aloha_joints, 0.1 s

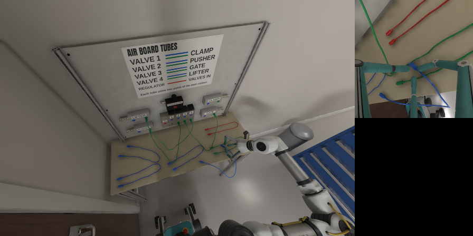R joints 111 106 -97 110 -75 65 -32, 488 -449 15, 46 29 -84, -71 -45 -54, 24, tips 0 -18 167, 16 9 167, -16 10 168. Torso joints 205. Base. Head -16 53. Camera 215 -32 866, 57 -16 -80, -28 -96 -1
[1.934, 1.855, -1.687, 1.914, -1.313, 1.133, -0.558, 0.14, 0.000, -0.018, 0.167, 0.016, 0.009, 0.167, -0.016, 0.010, 0.168, 0.205, 0.000, 0.000, 0.000, -0.287, 0.930]

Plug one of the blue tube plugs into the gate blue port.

[1.910, 1.827, -1.728, 1.912, -1.331, 1.062, -0.549, 0.14, 0.000, -0.018, 0.167, 0.015, 0.008, 0.167, -0.016, 0.010, 0.167, 0.205, 0.000, 0.000, 0.000, -0.288, 0.931]
